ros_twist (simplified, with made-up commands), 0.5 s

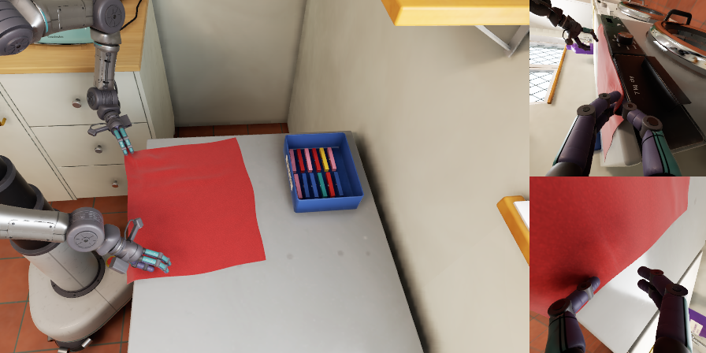R 466 101 25, 55 31 -78, 67 39 63, 38, tips 0 -24 96, 8 25 97, -8 25 97. L 165 268 7, 91 -33 -26, -24 9 -97, 0, tips 0 4 97, 8 -2 98, -8 -3 99. Camera 786 -18 776, -32 48 -81, 78 62 6

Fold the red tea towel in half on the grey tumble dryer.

right_twist: {linear: {x: 0.000, y: 0.000, z: 0.000}, angular: {x: 0.00, y: 0.00, z: 0.00}}
right_gripper: {position: 0.049}
right_thumb: {thumb_x: 0.000, thumb_y: -0.007, thumb_z: 0.000}
right_index: {index_x: 0.000, index_y: 0.000, index_z: 0.000}
right_middle: {middle_x: 0.000, middle_y: 0.000, middle_z: 0.000}
left_twist: {linear: {x: 0.000, y: 0.000, z: 0.000}, angular: {x: 0.00, y: 0.00, z: 0.00}}
left_gripper: {position: 0.000}
left_thumb: {thumb_x: 0.000, thumb_y: 0.000, thumb_z: 0.000}
left_index: {index_x: 0.000, index_y: 0.000, index_z: 0.000}
left_middle: {middle_x: 0.000, middle_y: 0.000, middle_z: 0.000}
